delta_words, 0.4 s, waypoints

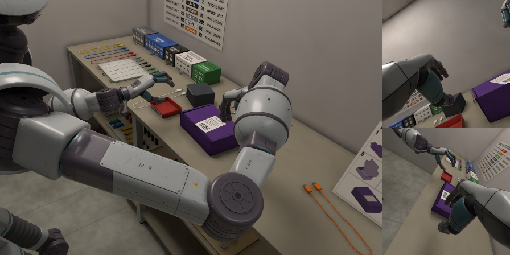R 184 636 953, 2 100 0, -49 1 87, 60, tips 22 18 154, 30 98 155, 6 98 154. L -72 687 1251, 75 50 44, -43 87 -26, 60, tips 21 -18 153, 30 -98 155, 6 -99 154. Base. Camera 1697, 3 57 82, 100 -6 0

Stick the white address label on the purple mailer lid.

R right 9 up 9 near 21 tipaway 0 open 1t500500500i500501500m500500500 L left 7 up 7 away 13 ccw 1 open 1t500500500i500500500m500500500 B500500500
